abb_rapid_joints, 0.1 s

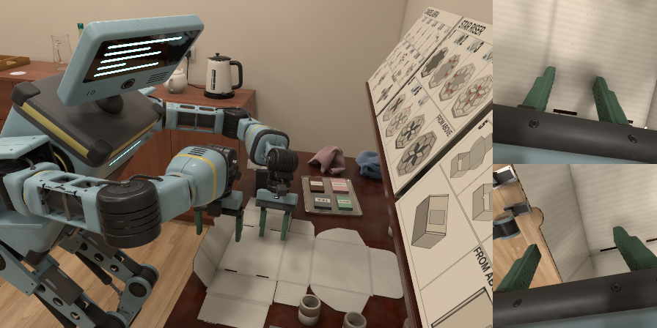R joints 135 25 -97 109 98 -84 -6, 463 -65 69, 0 0 -100, 100 -3 0, 94. L joints 118 25 -88 81 -81 68 -38, 591 38 18, -1 -42 -91, -100 3 0, 50. Torso joints 278. Base. Camera 697 -872 669, -18 88 -43, 97 22 4
T_ROB_R: MoveAbsJ [135.0,25.0,-97.3,108.7,97.6,-84.1,-5.8], vmax, fine, tool0;
T_ROB_R: g_MoveTo 94.2;
T_ROB_L: MoveAbsJ [118.4,24.8,-87.8,81.2,-81.0,68.4,-38.4], vmax, fine, tool0;
T_ROB_L: g_MoveTo 49.7;
Set_torso [277.6];
Set_base [0.0,0.0,0.0];

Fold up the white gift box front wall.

T_ROB_R: MoveAbsJ [134.9,26.1,-97.2,110.1,97.4,-84.2,-6.4], vmax, fine, tool0;
T_ROB_R: g_MoveTo 61.5;
T_ROB_L: MoveAbsJ [118.9,23.9,-89.0,80.9,-82.0,69.4,-37.3], vmax, fine, tool0;
T_ROB_L: g_MoveTo 50.1;
Set_base [-0.1,0.2,0.0];
